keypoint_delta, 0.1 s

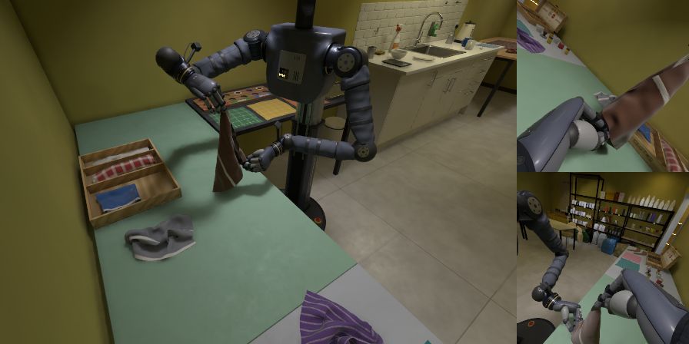R -117 355 831, 44 87 20, 69 -20 -69, 0, tips 10 53 122, 20 43 123, 3 56 129, -12 47 122, -28 49 109. L -54 606 854, -97 26 1, 1 0 100, 0, tips 14 -41 125, 20 -51 126, 5 -47 126, -13 -47 121, -28 -49 109. Base. Camera 732, 1 61 79, 100 -2 0

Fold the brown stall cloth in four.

R508502501496502500496503499t508519490i499490495m502486493l500500500 L515498484503507518500507518t505473487i499517493m500507496r500500500l500500500 B500500500
